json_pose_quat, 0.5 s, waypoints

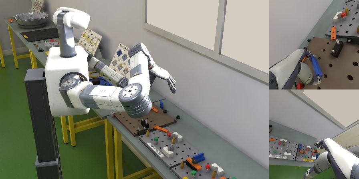R 460 -150 454, 0 0 -100, 100 0 0, 96, tips 15 -12 123, 21 106 124, 4 106 125, -13 107 122, -28 104 102. L 458 363 44, 0 1 -100, -99 14 0, 61, tips 15 -8 125, 23 -84 125, 6 -84 125, -10 -43 56, -22 -42 51. Base. Camera 133 -1459 1126, 14 88 -44, 99 -16 -1
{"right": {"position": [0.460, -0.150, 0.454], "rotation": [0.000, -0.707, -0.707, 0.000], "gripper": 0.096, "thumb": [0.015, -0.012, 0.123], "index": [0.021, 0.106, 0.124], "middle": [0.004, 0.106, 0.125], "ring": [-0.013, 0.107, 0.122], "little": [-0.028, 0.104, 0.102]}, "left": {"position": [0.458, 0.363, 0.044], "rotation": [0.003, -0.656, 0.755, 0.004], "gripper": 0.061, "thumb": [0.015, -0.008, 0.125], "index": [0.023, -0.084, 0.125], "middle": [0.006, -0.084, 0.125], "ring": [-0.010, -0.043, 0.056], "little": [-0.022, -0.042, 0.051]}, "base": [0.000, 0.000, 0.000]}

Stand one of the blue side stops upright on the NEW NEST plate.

{"left": {"position": [0.462, 0.358, 0.044], "rotation": [-0.122, -0.650, 0.743, -0.105], "gripper": 0.046, "thumb": [0.016, -0.028, 0.123], "index": [0.023, -0.074, 0.124], "middle": [0.006, -0.074, 0.123], "little": [-0.021, -0.041, 0.051]}, "base": [0.000, -0.001, 0.000]}
